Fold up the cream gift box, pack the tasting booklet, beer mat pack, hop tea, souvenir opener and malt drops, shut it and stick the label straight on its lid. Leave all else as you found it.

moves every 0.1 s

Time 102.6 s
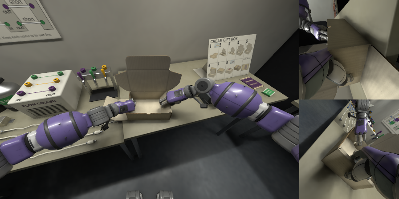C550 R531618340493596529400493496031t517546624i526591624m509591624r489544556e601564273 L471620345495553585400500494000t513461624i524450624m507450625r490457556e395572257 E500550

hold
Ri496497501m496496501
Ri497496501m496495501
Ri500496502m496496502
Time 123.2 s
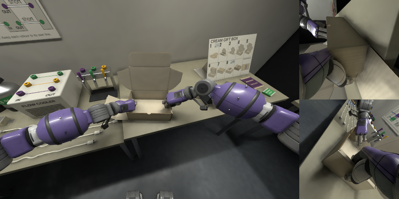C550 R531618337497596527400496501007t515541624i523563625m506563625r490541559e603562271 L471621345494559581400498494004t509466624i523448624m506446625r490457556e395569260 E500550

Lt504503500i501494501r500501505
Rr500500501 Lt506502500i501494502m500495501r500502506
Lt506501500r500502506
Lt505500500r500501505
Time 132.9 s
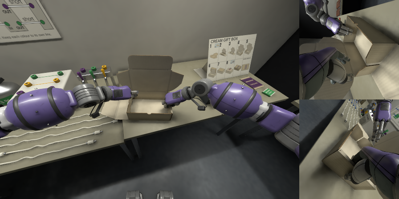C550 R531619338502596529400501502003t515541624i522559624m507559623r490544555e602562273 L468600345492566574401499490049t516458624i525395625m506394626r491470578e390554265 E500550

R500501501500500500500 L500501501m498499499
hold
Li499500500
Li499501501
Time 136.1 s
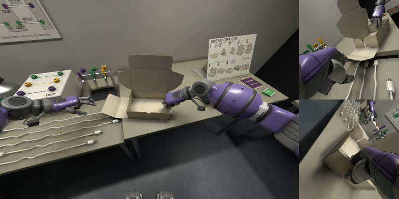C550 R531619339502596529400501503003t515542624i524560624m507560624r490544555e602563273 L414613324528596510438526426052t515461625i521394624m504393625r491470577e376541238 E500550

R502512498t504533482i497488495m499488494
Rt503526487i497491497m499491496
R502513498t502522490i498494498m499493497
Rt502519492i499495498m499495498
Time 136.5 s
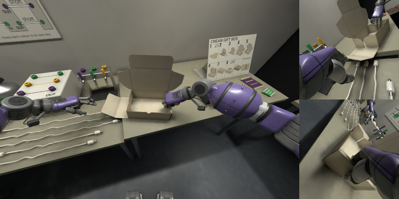C550 R531619339502596529400501503004t515541624i523560624m506560624r490544555e602563273 L414613324528596510438526426052t515461625i521394624m504393625r491470577e376541238 E500550

Rt502517494i500496499m499496499
Rt502515494i500497499
Rt501514495m500497499
Rt501513495i500498499 L501508505500501500500
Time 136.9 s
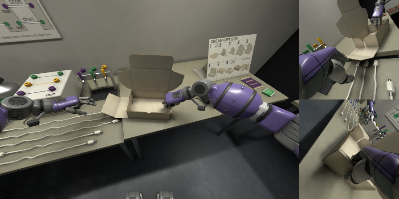C550 R531619339502596529400501503005t515541624i523561624m506560624r490544555e602563273 L414613324528596510438526426052t515461625i521394624m504393625r491470577e376541238 E500550

Rm500498499 L503522513500503500500
Rt501512496 L505529514499503500500e509522519
L507525508
L509515503501501500500
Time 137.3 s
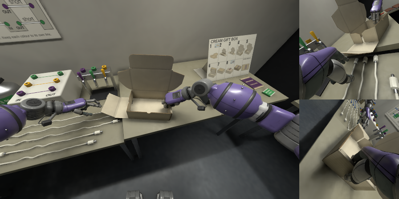C550 R531619339502596529400501503005t515540624i523561624m506560624r490543555e602563273 L417623328528596509435526428052t515461625i521394624m504393625r491470577e379549245 E500550

Rt501512496 L512508500502502499500
L513502501503502497500
L511498502505503495500
L511497502506504493500
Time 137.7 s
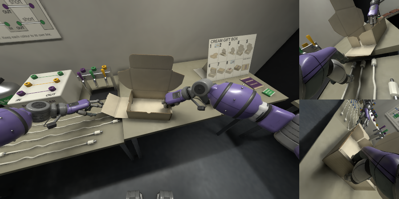C550 R531619339502596529400501503005t515540624i523561624m506561624r490543555e602563273 L422624329534593513434534433052t515461625i521394624m504393625r491470577e380552245 E500550

L511497502506504493500e504515496
L513499503506505495500e505517497
L517503503506508500500e507517501
L519506504506509504500e507513505
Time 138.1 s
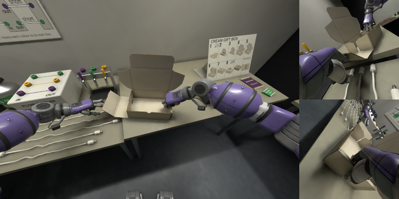C550 R531619339502596529400501503005t515541624i523561624m506561624r490543555e602563273 L429623330539590518429542443052t515461625i521394624m504393625r491470577e383558244 E500550

L518508504504508507500m500500501e506509507
L517504504505508504500m500501501
L513495504508506498500
L513489503509506495500
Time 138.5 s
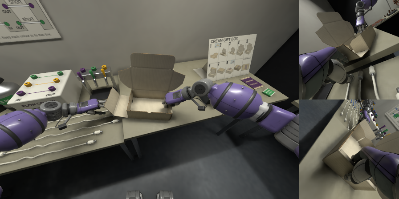C550 R531619339502596529400501503005t515541624i523561624m506561623r490543554e602563273 L435623331539589524423546455050t515461625i520398625m504394626r491470577e385562246 E500550

L515485504509507495500i501495498
R500512498 L519485505510508494500i503491497
L522487506511510493500i504488495m500499499
L520491505510510493500i506487495e514520506
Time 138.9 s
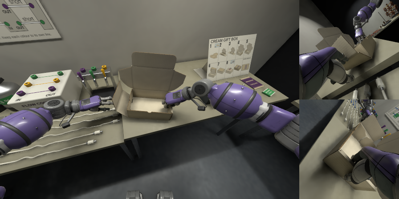C550 R531619339502596529400501503005t515540624i523561624m506560623r490543554e602563272 L443616333551580531423559473053t515461625i521392623m504394625r491470577e388567247 E500550

L516495505509508494500i506490496e515520505
L514497504507506494500i504495498e515519506
L513498504507506494500i501503501e515517507
L515495505508508493500i499506503
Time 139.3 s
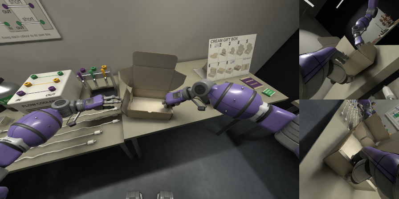C550 R531619339502596529400501503005t515540624i523561624m506560623r490543554e602563272 L449614335561571535428568489055t515461625i524390622m504393625r491470577e394575249 E500550

L519490507509510491500i500504502
L522490506510507493500
L525491503510500497500e511514496
L526494500508496502500e505511488
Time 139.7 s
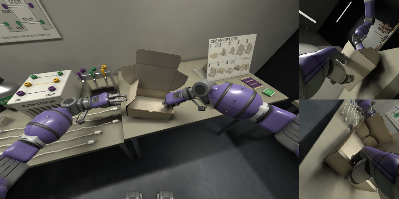C550 R531620338502596529400501503006t514540624i523561624m506560623r490543554e602563272 L460610337568561540433574503053t515461625i524393624m504393625r491470577e401581252 E500550

L525496499504497507500e499503492
L522501499501500512500i501500500
Ri500500501 L520510499497503516500
Rr500500501 L517513500496503519500
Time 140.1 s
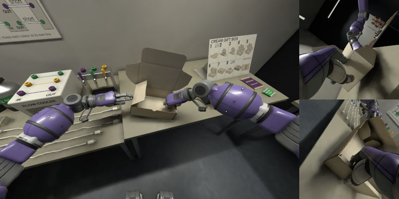C550 R533621338503596528400503504016t511529626i523560624m506558623r490543556e603563272 L465609337558570541422562504051t515461625i517395624m503396625r491470577e399579251 E500550

L514511500495501521500
Ri500499499 L512509499496500518500m501495500
hold
Li501488497m500500501
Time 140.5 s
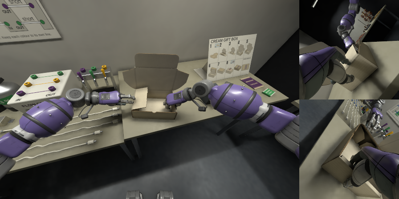C550 R533621338504596528400503504020t510524627i523559623m506558623r490544556e603563272 L466611336546580538412548503045t515461625i522410628m504392625r491470577e396574255 E500550

L508505500i501486497m500501500
R500501501500500500500 L500500501500500500500
L500500501m500501500
R498501500
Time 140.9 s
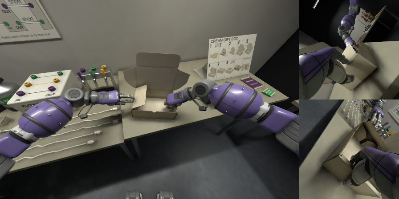C550 R534621339505596528400505504016t511527627i523559623m506558623r490544556e603562272 L465610337546580539413549503046t515461625i520406628m504393625r491470577e396574254 E500550

hold
hold
hold
R493502499499499503500 L505506499498501505500
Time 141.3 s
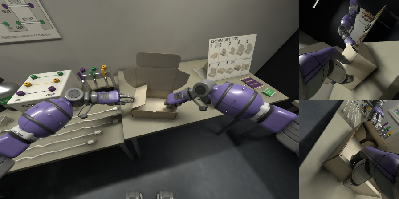C550 R534621339505596528400504504017t511527627i523559623m506558623r490544556e603562272 L465610337546580539413548503046t515461625i520406628m504394626r491470577e396574254 E500550

R490502498 L508508499498502510500
R488503497499499504500 L511508499497502511500
R487504497 L513509499497502512500
R488504497499499504500 L513513499497502515500
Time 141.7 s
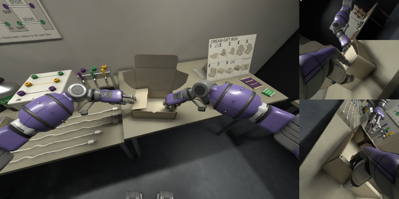C550 R532621339503596528400502504022t509521627i523559623m506558623r490543556e602563273 L467610337535587536407535505042t515461625i519413629m504394626r491470577e395570259 E500550

L513516499497501518500
L512520499497501520500
L511526500497500520500
R501502503500500500500 L501502503500500500500i503485498
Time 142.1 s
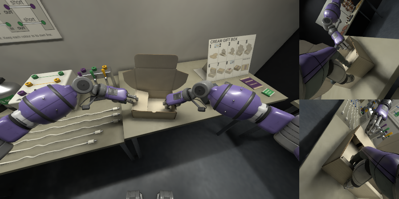C550 R532622339503596528400501504022t508522627i523559623m506558623r490543556e602564273 L468608337520591536402519507040t515461625i518417629m504394626r491470577e395566265 E500550

L498503503499500496500
hold
L504503501500499503500
hold
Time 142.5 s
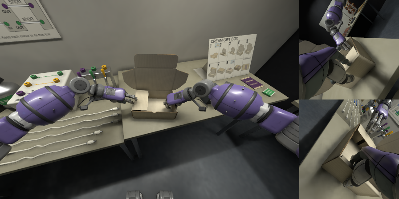C550 R533621339504596529400503504019t510525627i523559623m506558623r490544556e603563272 L467608337524590536403523507043t515461625i521413628m504394626r491470577e394566262 E500550

Li500490499
hold
R496502499
hold
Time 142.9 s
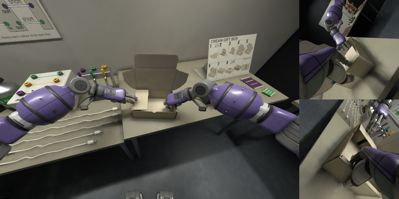C550 R534621339505596529400504504019t510525627i523559623m506558623r490544556e603563272 L467608337523591536403522507042t515461625i520414629m504394626r491470577e394566262 E500550

hold
hold
hold
hold
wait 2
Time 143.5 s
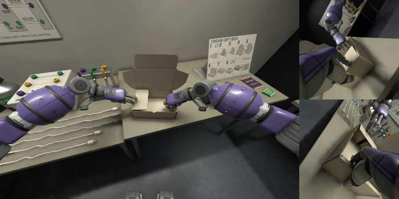C550 R534621339505596529400503504019t510525627i523559623m506558623r490544556e603563272 L467608337523590536403522507042t515461625i520414629m504394626r491470577e394566262 E500550

hold
hold
hold
hold
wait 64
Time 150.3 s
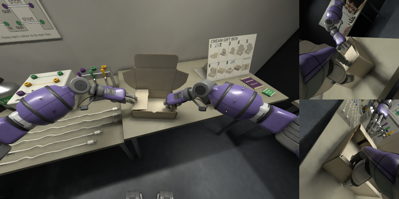C550 R534621339505596529400503504019t510525627i523559623m506558623r490544556e603563272 L467608337523590536403522507042t515461625i520414629m504394626r491470577e394566262 E500550

R496499499 L499501502498498496500
R496495499t507538488i499496499m500496499r500499501 L497499503498496492500
R497492499t509550478i498489496m500489495r500498501 L498500502499496488500i501489498
R498489500t509553472i498486494m499487493r500499501 L501503499500496486500
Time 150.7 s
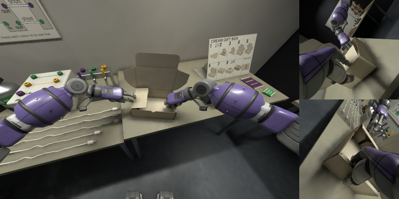C550 R534620338505596528400504504007t514532626i522554622m506553621r490544556e603562271 L466607338532588536406533503042t515461625i521414629m504394626r491470577e394568259 E500550

R502491503499500504500t507552472i498489496m499490495r500499500 L504507498501496486500
R505494505498499506500 L507509499502496487500
R504498504t505550472 L508510499502498488500
R501501502 L509509499502501490500
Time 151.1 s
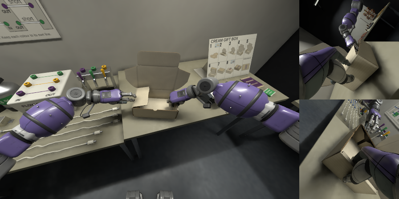C550 R537619340502596526400501503003t516533626i521552622m505551621r489544555e604562271 L468608337547579540414552500043t515461625i520412629m504394626r491470577e396575254 E500550

R498504501500501503500t505550472 L510509499501501492500
R497506500 L511509499501501494500
R496506499 L512508498
R495506499i500492496 L514508499
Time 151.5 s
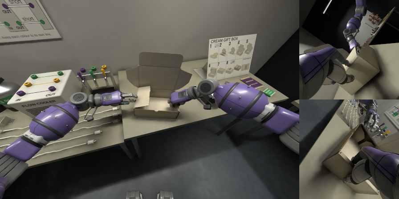C550 R538620340502596528400501504003t514533626i521551622m505551620r490543554e604562271 L471610338555572542420560503041t515461625i519416629m504394626r491470577e400580253 E500550

Rm501494497 L516507499
Rt507551472m501493496 L515506500498500502500
L513506500
Li501483498
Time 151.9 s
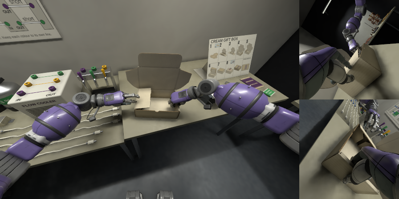C550 R539620341502596528400501504004t514531627i522550621m507550620r489543554e604562271 L473610338555573541420559503037t515461625i520425629m504394626r491470577e401580254 E500550

hold
Rm498494497
hold
L505506500
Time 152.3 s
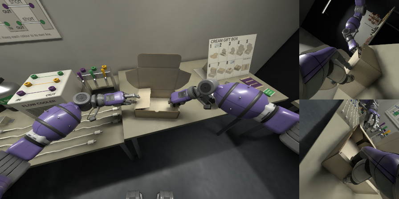C550 R539620341502596528400501504004t514531627i522550621m506550620r489543554e604562271 L474610337555573541419559503035t515461625i520428629m504394626r491470577e401580254 E500550

L498507501
Rm500494496 L491508501
L487508502499500501500e496496500
L485506501
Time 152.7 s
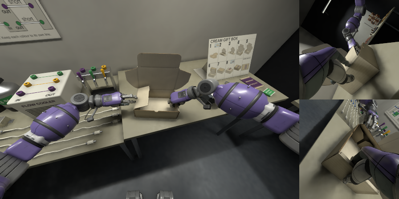C550 R538620340502596528400501503004t514532627i522550621m506550620r489543554e604562271 L470612337555573541419559502043t515461625i520413629m504394626r491470577e400580253 E500550

L485503501
L489501501
L494501501
hold
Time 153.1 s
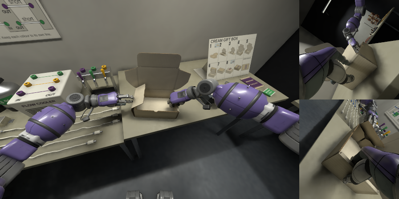C550 R537620340502596529400501503004t514532626i522550621m506550620r490543555e604562271 L465612338555573540419559502044t515461625i520410628m504394626r491470577e399579253 E500550

hold
hold
R498507499 L499501501493502497500
R498508499 L499502501487503494500
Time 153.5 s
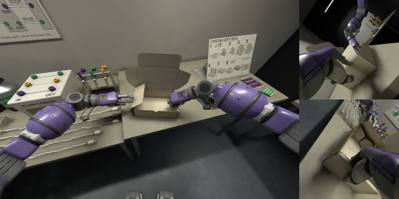C550 R538620341502596529400501503004t515532626i522551621m506550620r490543554e604562271 L465612338558574534421562499044t515461625i520410628m504394626r491470577e399579254 E500550

R499509499 L500502501485503493500
R499510498 L500501500484502492500
L500500500484501492500
L500499500486500493500
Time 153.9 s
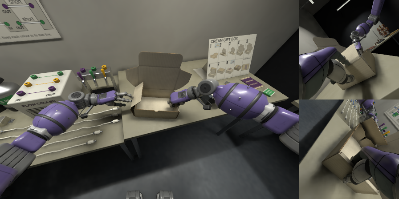C550 R538620341501596529400500503003t515532626i522551622m506551620r489543554e604563271 L465612337567572516429569485044t515461625i520410628m504394626r491470577e403579259 E500550

L501499500492500496500
hold
hold
hold
R497512499497502497500 L499506501502500501500
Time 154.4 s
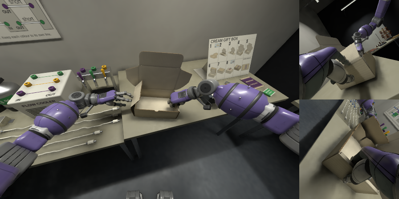C550 R538620340501596529400500504003t515533626i522551622m506551620r489543554e604563270 L465611336569571513431570483044t515461625i521410628m504394626r491470577e403579259 E500550

R497514500497503492500 L499511501505500502500
R497516501496504490500 L498513502506500502500
R498517501496505490500 L497512502506500502500
R499517501497503494500 L497512502506500502500
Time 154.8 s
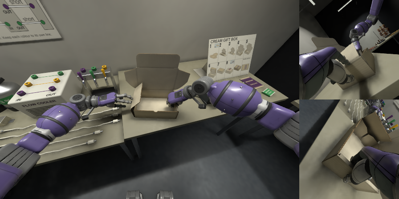C550 R538621341517595527402515509003t515534626i523552622m507553620r489543553e602562275 L464616337567571519429570488046t515461625i520407628m504394626r491470577e405581259 E500550

L498514502505501502500e503501501
L499516503504501502500e504501502
L500517502503500503500m500502500
L501515502502500503500i501508502
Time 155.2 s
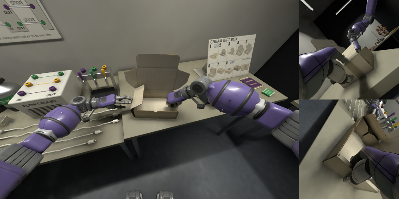C550 R538621342518595527402516510003t515534626i523552621m507553620r489543553e601562275 L463619338568569524430571494053t515461625i520398625m504389624r491470577e406582260 E500550

Li501509503m500504501
hold
hold
Li501511503m501506501
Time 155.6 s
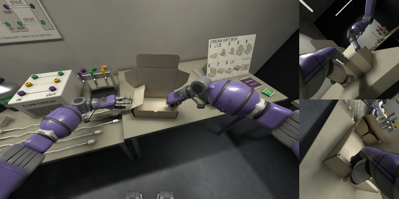C550 R538621342518595527402516510003t515534626i523552621m507553620r489543553e601562275 L463619338569568525430572495056t515461625i519394624m503387624r491470577e407583260 E500550

Li501505502
L497509497499497505500i501501501
L491509490498494507500i502497499
L487508487496492508500i503496498m501508502
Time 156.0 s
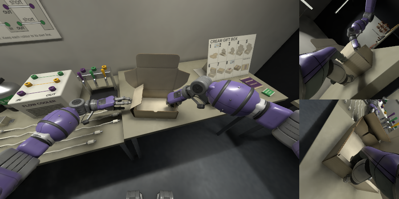C550 R537621341518595527402516510003t515534626i523552621m507553620r489543553e601562275 L461620336565571527428569490059t515461625i518390622m502385623r491470577e403582255 E500550

L487508489493491509500i504494498
L487508492490491509500i503494497m503511503
L486510493489490510500i502493497
L487510493489489511500i502492496m502515504
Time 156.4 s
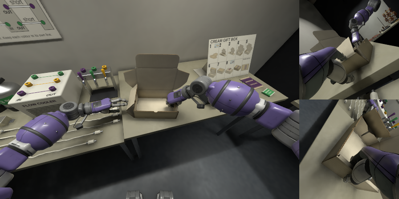C550 R537621341518594527402516510003t514534626i523552621m507553620r489543553e601562275 L454621332553580527425560471063t515461625i519387621m503380621r491470577e395577247 E500550

L488511494489489511500i501492496m501518505
L493510497491492508500i502491495m500521505
L498508499i502490494
Li502488493
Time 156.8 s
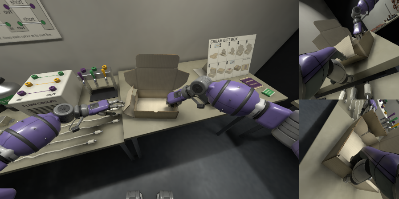C550 R538621342518594527402516510003t514534626i523552621m507553620r489543553e601562275 L450623330543587525425550457063t515461625i518387621m504379621r491470577e390572244 E500550

Li502487492
Lm500509504r500500503
Lm500518505r499495512
L503506502498500503500i502487493m500519505
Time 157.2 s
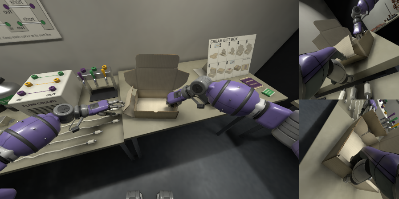C550 R538621342518594527402516510003t514534626i523552621m507553620r489543553e601562275 L450623329543587525425550457064t515461625i518387621m504378621r491469582e390572243 E500550

Lr499493511
Lr499492511
L502505503i501492495r499491511
Li500497498m500502500r500490510
